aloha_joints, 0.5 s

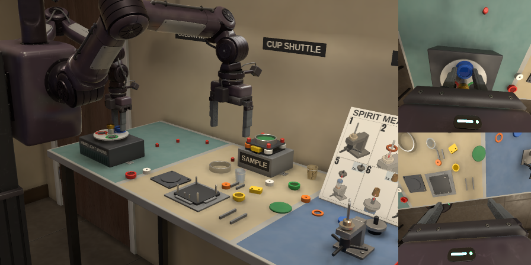R joints 7 131 -11 104 -77 39 103, 363 -495 1120, 0 0 -100, 0 -100 0, 110. L joints 119 34 -119 121 -68 15 -4, 400 124 968, 0 1 -100, 6 -100 -1, 36. Torso joints 729. Base. Camera -482 -1312 1485, 64 71 -31, 75 -67 1
[2.082, 0.596, -2.074, 2.105, -1.192, 0.259, -0.063, 0.33, 0.125, 2.293, -0.184, 1.823, -1.338, 0.684, 1.790, 1.00, 0.729, 0.000, 0.000, 0.000]

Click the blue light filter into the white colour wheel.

[2.061, 0.593, -2.084, 2.098, -1.180, 0.235, -0.068, 0.24, 0.119, 2.293, -0.182, 1.820, -1.338, 0.685, 1.790, 1.00, 0.729, 0.000, 0.000, 0.000]
